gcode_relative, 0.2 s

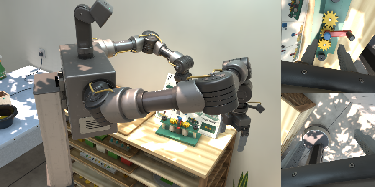R 533 -353 372, 0 0 -100, 0 -100 0, 110. L 577 172 180, 0 0 -100, -72 -70 0, 44. Base. Camera -66 -1075 1029, 27 84 -47, 95 -30 2

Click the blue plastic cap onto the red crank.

T2 G91 G1 X-27.1 Y4.3 Z33.0 A0.0 B0.0 C0.0 S51.8
